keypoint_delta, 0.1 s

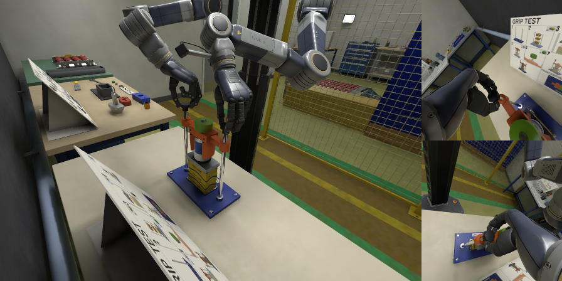R -73 226 604, 0 100 0, 99 0 15, 26, tips 15 26 124, 24 67 126, 7 67 126, -10 40 66, -22 39 60. L 51 227 461, 0 100 -1, -46 0 89, 26, tips 14 -25 124, 24 -66 126, 6 -67 126, -10 -40 66, -22 -39 59. Base. Camera 517, 2 51 86, 100 -5 0

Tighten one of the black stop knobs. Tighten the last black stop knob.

R500500501512500502483501498t500504500i499499500m500498499r500500500l500500500 L501500500506499489493499514t501500500i499503500m500502498r500500499l500500500 B500500500
